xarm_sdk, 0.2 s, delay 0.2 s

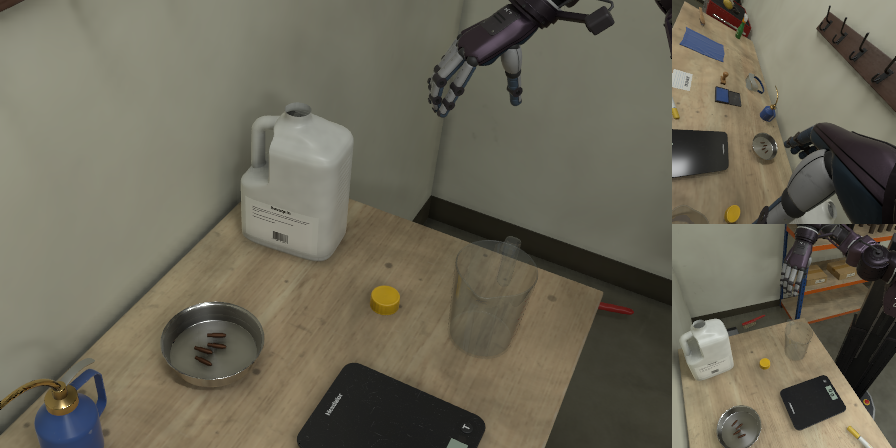R 286 -356 427, 0 0 -100, 100 0 0, 81, tips 13 -10 103, 18 89 104, 3 90 105, -11 90 102, -24 88 86. Camera 730 387 934, -26 -72 -64, -95 30 6
arm.set_servo_cartesian([285.8, -356.0, 427.1, 180.0, -0.1, 90.0])
arm.set_gripper_position(850)
arm.move_thumb(12.5, -10.3, 103.3)
arm.move_index(17.8, 89.0, 104.3)
arm.move_middle(3.3, 89.6, 105.3)
arm.move_ring(-10.6, 89.9, 102.2)
arm.move_little(-23.7, 87.8, 85.8)

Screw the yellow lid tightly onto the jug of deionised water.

arm.set_servo_cartesian([291.1, -366.0, 405.9, 179.9, -0.1, 94.5])
arm.set_gripper_position(816)
arm.move_thumb(12.5, -6.3, 104.3)
arm.move_index(17.7, 81.6, 105.4)
arm.move_middle(3.3, 84.6, 105.3)
arm.move_ring(-10.6, 84.9, 102.2)
arm.move_little(-23.7, 84.8, 87.8)
